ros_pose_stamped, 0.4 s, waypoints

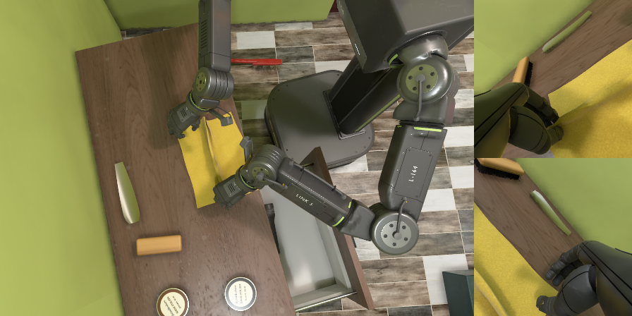R 576 100 848, 0 0 -100, 98 20 0, 22, tips 13 22 104, 17 57 105, 3 57 105, -10 57 102, -23 59 92. L 517 282 827, 0 0 -100, -97 -24 0, 0, tips 13 -36 102, 17 -48 105, 3 -47 104, -10 -45 102, -24 -46 92. Camera 528 391 1719, -7 -21 -98, -96 27 1
right_pose: {position: {x: 0.5758, y: 0.0998, z: 0.8481}, orientation: {x: -0.634, y: -0.773, z: 0.001, w: 0.001}}
right_gripper: {position: 0.0223}
right_thumb: {thumb_x: 0.0127, thumb_y: 0.0218, thumb_z: 0.1044}
right_index: {index_x: 0.0174, index_y: 0.0567, index_z: 0.1055}
right_middle: {middle_x: 0.0034, middle_y: 0.0567, middle_z: 0.1053}
right_ring: {ring_x: -0.0104, ring_y: 0.0569, ring_z: 0.1021}
right_little: {little_x: -0.0232, little_y: 0.0588, little_z: 0.0919}
left_pose: {position: {x: 0.5171, y: 0.2819, z: 0.8274}, orientation: {x: -0.786, y: 0.618, z: 0.001, w: 0.002}}
left_gripper: {position: 0.0000}
left_thumb: {thumb_x: 0.0134, thumb_y: -0.0364, thumb_z: 0.1018}
left_index: {index_x: 0.0171, index_y: -0.0484, index_z: 0.1045}
left_middle: {middle_x: 0.0032, middle_y: -0.0475, middle_z: 0.1042}
left_ring: {ring_x: -0.0104, ring_y: -0.0447, ring_z: 0.1023}
left_little: {little_x: -0.0236, little_y: -0.0462, little_z: 0.0916}

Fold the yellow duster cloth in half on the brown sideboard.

right_pose: {position: {x: 0.5748, y: 0.1000, z: 0.8187}, orientation: {x: -0.634, y: -0.773, z: 0.002, w: 0.001}}
right_gripper: {position: 0.0221}
right_thumb: {thumb_x: 0.0126, thumb_y: 0.0221, thumb_z: 0.1050}
right_index: {index_x: 0.0176, index_y: 0.0562, index_z: 0.1055}
right_middle: {middle_x: 0.0034, middle_y: 0.0561, middle_z: 0.1056}
right_ring: {ring_x: -0.0104, ring_y: 0.0570, ring_z: 0.1021}
right_little: {little_x: -0.0227, little_y: 0.0584, little_z: 0.0919}
left_pose: {position: {x: 0.5172, y: 0.2820, z: 0.8272}, orientation: {x: -0.786, y: 0.618, z: 0.001, w: 0.002}}
left_thumb: {thumb_x: 0.0139, thumb_y: -0.0433, thumb_z: 0.0989}
left_index: {index_x: 0.0169, index_y: -0.0424, index_z: 0.1024}
left_middle: {middle_x: 0.0035, middle_y: -0.0465, middle_z: 0.1031}
left_ring: {ring_x: -0.0104, ring_y: -0.0452, ring_z: 0.1023}
left_little: {little_x: -0.0235, little_y: -0.0471, little_z: 0.0916}
